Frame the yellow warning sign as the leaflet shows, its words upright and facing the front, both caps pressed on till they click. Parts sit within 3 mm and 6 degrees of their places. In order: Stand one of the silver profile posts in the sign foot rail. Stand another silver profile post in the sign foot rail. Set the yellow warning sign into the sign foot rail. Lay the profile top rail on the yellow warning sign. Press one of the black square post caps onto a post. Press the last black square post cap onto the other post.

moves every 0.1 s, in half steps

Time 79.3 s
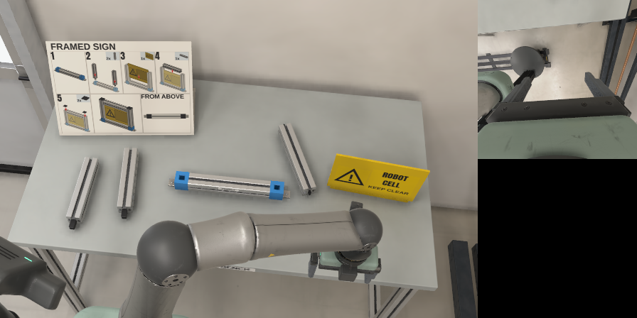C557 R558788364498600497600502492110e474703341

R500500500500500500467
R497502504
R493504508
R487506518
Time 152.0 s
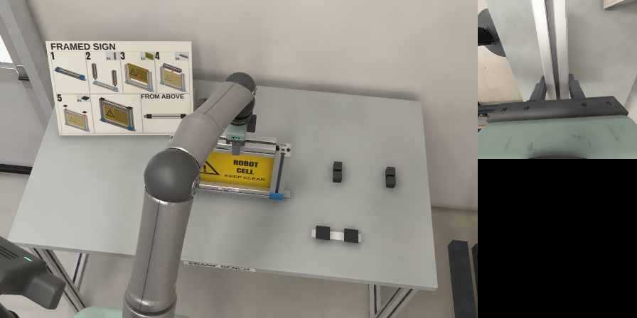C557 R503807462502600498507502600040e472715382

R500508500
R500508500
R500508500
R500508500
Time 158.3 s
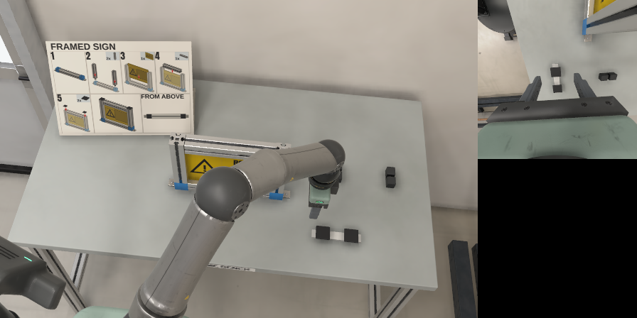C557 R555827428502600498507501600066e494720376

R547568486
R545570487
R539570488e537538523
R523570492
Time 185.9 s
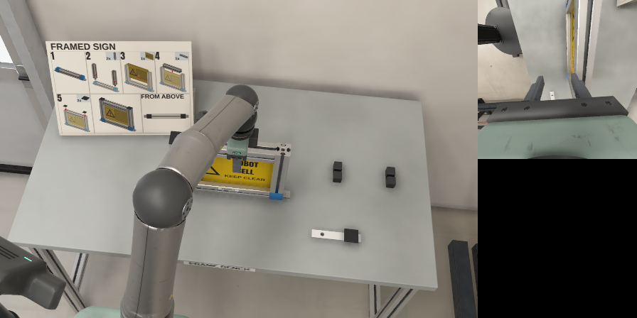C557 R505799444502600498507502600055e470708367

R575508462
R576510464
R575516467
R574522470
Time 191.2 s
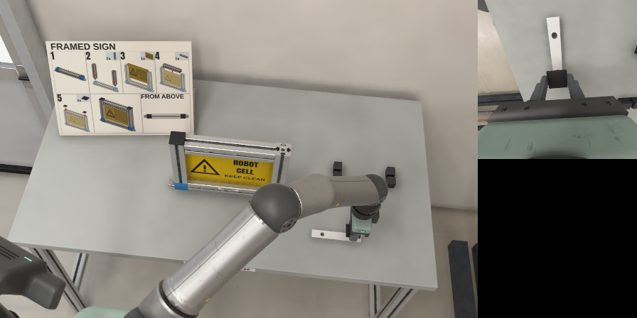C557 R584852423502600498507502600039e520745382

R488434507
R479428511e466460495
R471426518e461458498
R466426521500500500500e460460497
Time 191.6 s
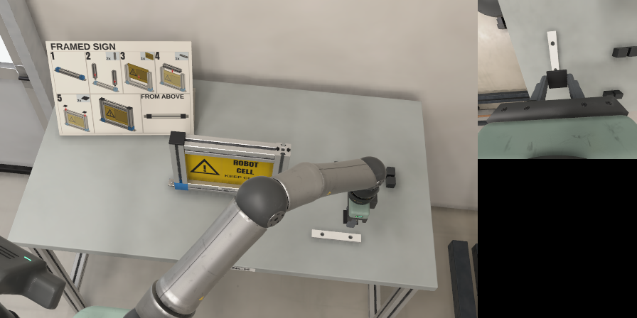C557 R579835426503600498507502600039e513736381

R463426520
R462426522
R462426522
R464428521
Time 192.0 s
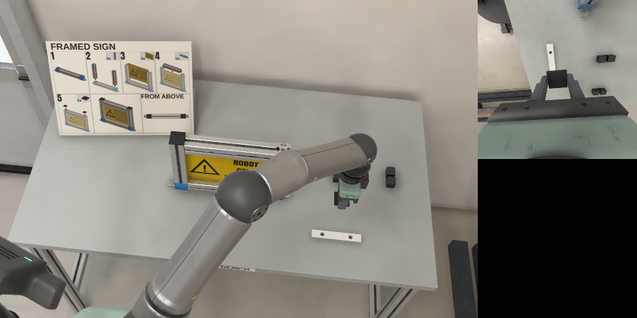C557 R570819431503600498507502600039e504728379

R464428521
R463430524
R459434526
R456442528
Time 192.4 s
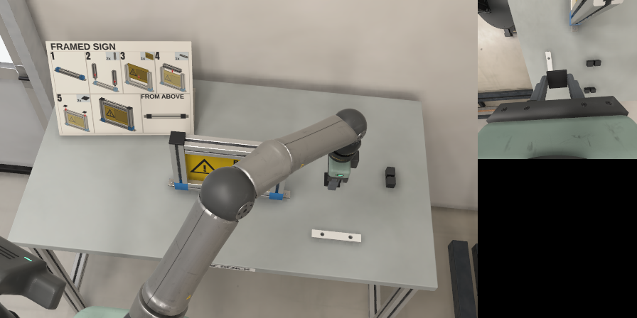C557 R562803436503600498507502600039e497722377

R452452533
R449462536
R445472541
R440480545
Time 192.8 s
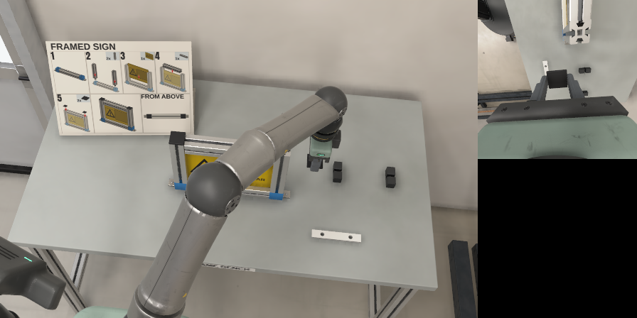C557 R550796445503600498507502600039e490719378

R436486550
R436490550
R446500543
R459510533
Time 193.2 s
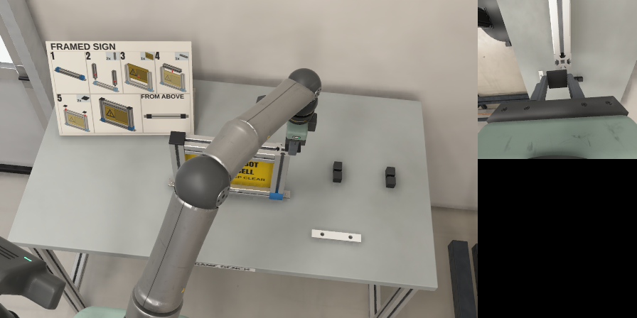C557 R537794455503600498507502600039e485719381

R472520524
R483526516
R490522507502500499500
R493514504
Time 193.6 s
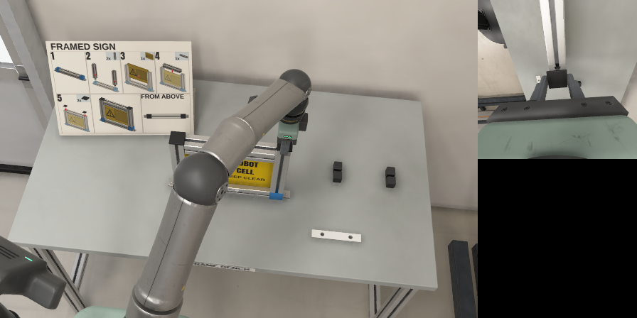C557 R533799458503600498507502600039e484720383

hold
hold
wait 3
R500502500
R501504502
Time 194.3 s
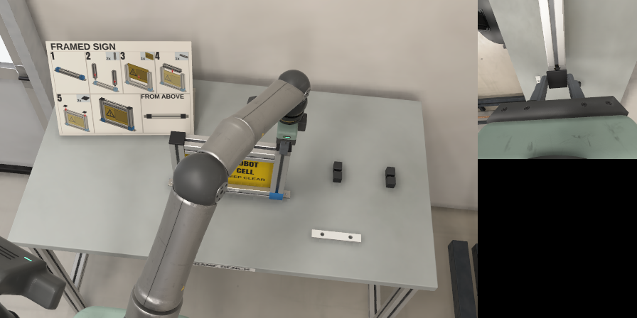C557 R533800458503600498507501600039e484720383

R501506502
R501508502
R500510500
R500508500
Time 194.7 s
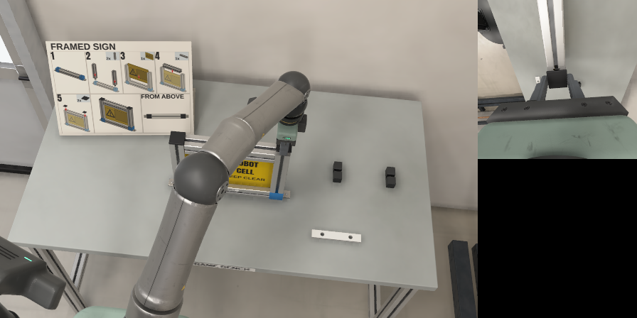C557 R533801458503600498507501600039e484720384

R502506499
R502506499
R500508500
R500508500
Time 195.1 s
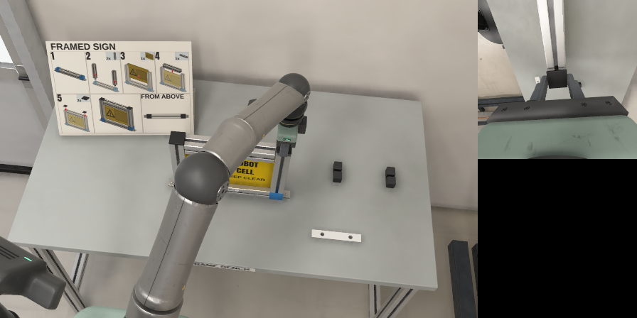C557 R533803458503600498508501600039e485720384

R500506500
R500506500
R500506500
R500506500
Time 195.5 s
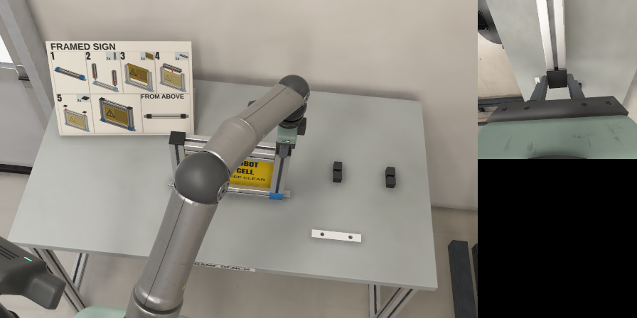C557 R533804458503600498507501600039e485721384

R500506500
R500506500
R502508499
R503510501
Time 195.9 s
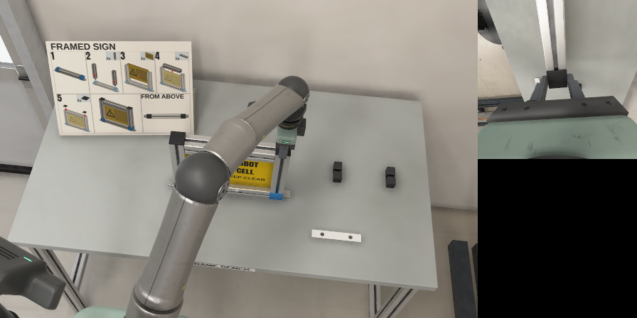C557 R533805458503600498507501600039e485721385

R503510501
R502514499
R502516499
R501500502500500500500
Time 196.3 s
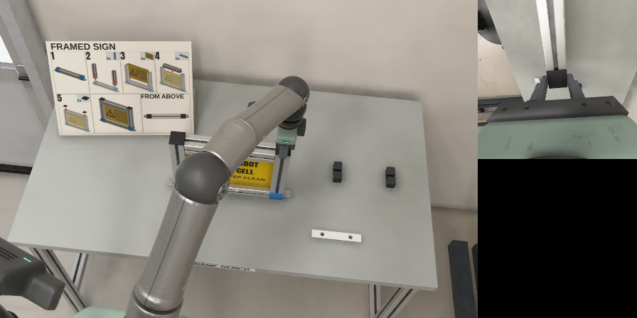C557 R533805458503600498507501600039e485721385

hold
hold
hold
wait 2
R502500499
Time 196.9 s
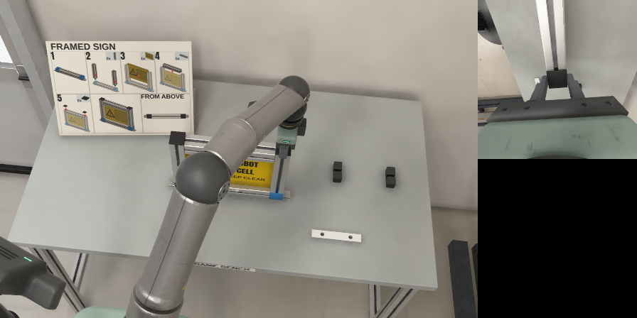C557 R533805458502600498507501600039e485721385

R502498499
R502496499
R500494500
hold
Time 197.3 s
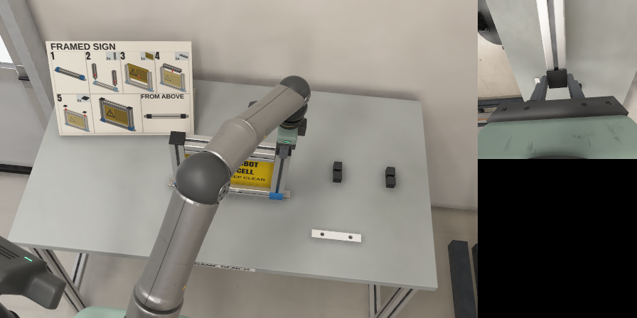C557 R533804458502600499507501600039e485721384

R500496500499500498500
hold
hold
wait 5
R502502499
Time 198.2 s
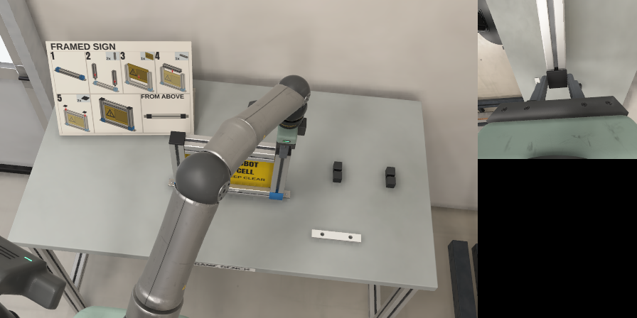C557 R533804458502600498507501600039e485721384

R502504499
R500506500
R500506500
hold
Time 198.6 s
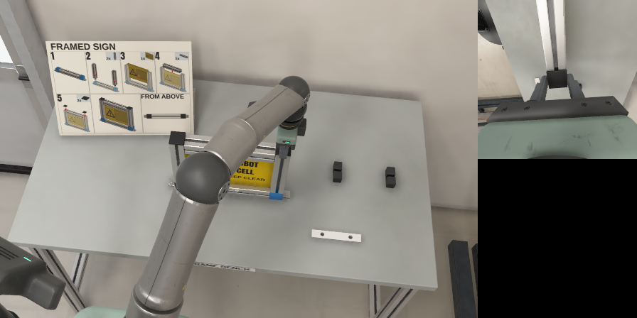C557 R533805458503600498507501600039e485721385

R502506499
hold
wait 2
R502504499499500498540
R502502499499500498540
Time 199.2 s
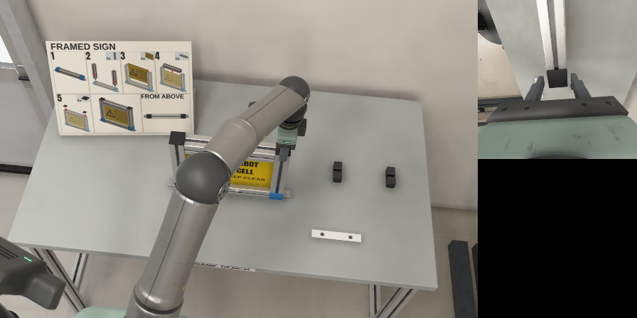C557 R533805458503600498508502600069e485721385

R500500500500500500540
R498498501500500500531
R500494500
R500486500
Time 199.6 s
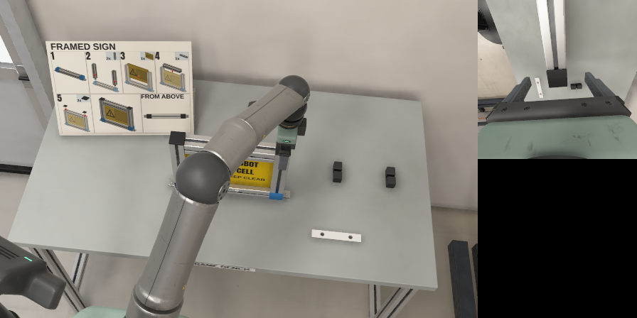C557 R533804458503600498507502600110e485721384

R500470500
R500458500
R503448494
R512444484
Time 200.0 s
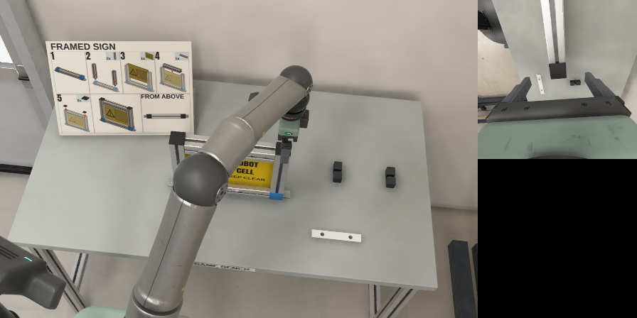C557 R534794457503600498508502600110e484719383

R525452466
R539464450
R546474437
R549478431
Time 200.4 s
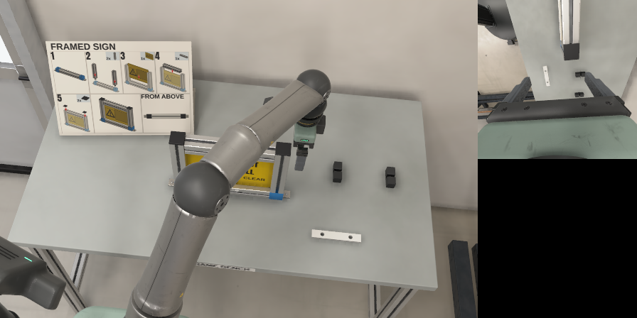C557 R543786445503600498507502600110e485716376

R552480432
R553480433
R549482435
R545484440
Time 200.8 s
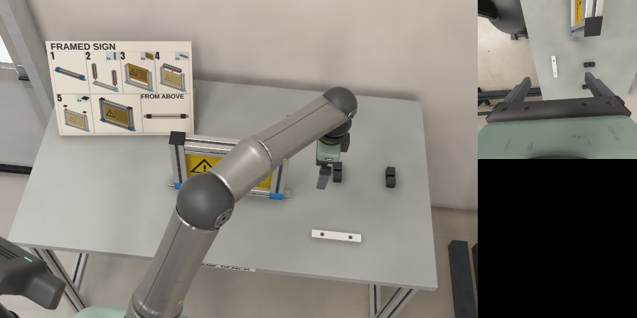C557 R554782430503600498508501600110e487713369

R537486451
R529488464
R519492476
R512496484
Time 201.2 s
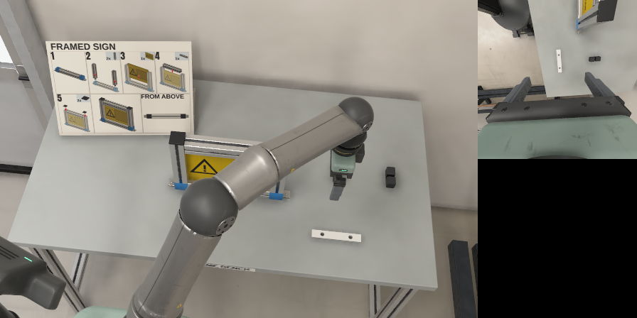C557 R560780423503600498507502600110e489713366

hold
hold
hold
hold
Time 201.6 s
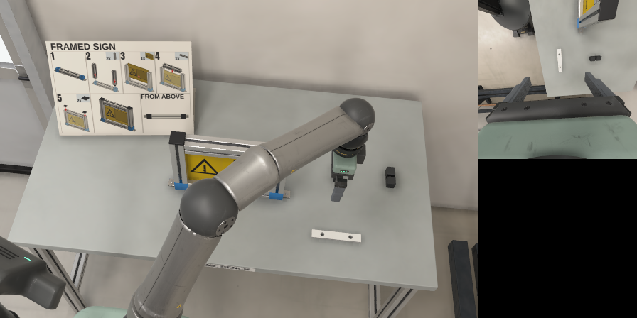C557 R560780423503600498507502600110e489713366

hold
hold
hold
hold
